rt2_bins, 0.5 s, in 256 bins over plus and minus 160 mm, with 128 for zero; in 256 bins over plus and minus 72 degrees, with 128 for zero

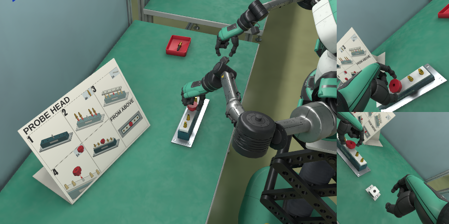R 467 -140 142, 0 0 -100, 94 34 0, 19, tips 15 23 124, 15 71 126, 6 43 74, -10 41 66, -21 39 59. L 501 149 91, 0 0 -100, -100 -7 0, 23, tips 5 -21 125, 25 -72 125, 6 -44 70, -10 -40 62, -22 -41 56. Base. Camera 203 1074 1036, 28 -64 -71, -92 -40 0

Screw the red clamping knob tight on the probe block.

0 128 128 128 128 128 128 206 128 128 128 128 128 128 128 128 128 128 128 128 128 128 128 128 128 128 128 128 128 241 131 114 126 126 141 126 128 128 128 128 128 128 128 128 128 128 128 128
